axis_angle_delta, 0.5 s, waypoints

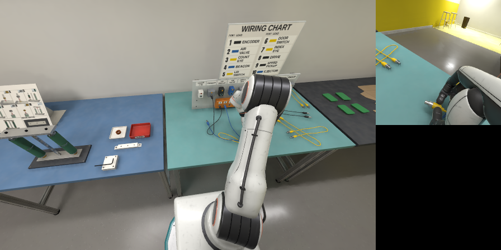R 508 -370 874, 16 -34 -92, -95 -31 -6, 0, tips 25 50 154, 26 80 156, 9 64 90, -14 61 80, -31 59 73. Base. Head -8 49. Camera 19 145 1594, 65 -9 -75, -14 -99 0

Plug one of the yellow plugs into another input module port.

position: 5.3 2.5 0.4; rotation: 0.17 -0.13 0.98 19.0; gripper: 0.0; thumb: 0.0 0.5 -0.1; index: 0.1 -0.6 -0.2; middle: 0.0 0.0 0.0; ring: 0.0 0.0 -0.1; little: 0.1 -0.1 0.1
base: 0.0 0.0 0.0
head: 0.1 0.0
